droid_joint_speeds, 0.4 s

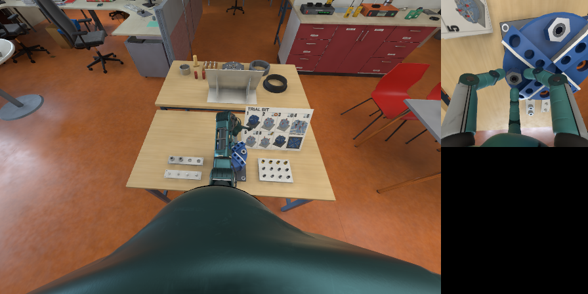R joints 8 30 77 -24 -75 -143, 585 -116 206, 0 0 -100, -70 71 0, 39, tips 0 -28 152, 24 14 152, -24 14 152. Torso joints 797. Camera 98 -7 917, 53 -5 -85, -9 -100 0

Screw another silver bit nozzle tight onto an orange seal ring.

[0.09, -0.07, 0.10, 0.45, 0.20, -0.74, 0.74, 0.000, 0.000, 0.000, 0.000, 0.000, 0.000, 0.000, 0.000, 0.000, 0.000]
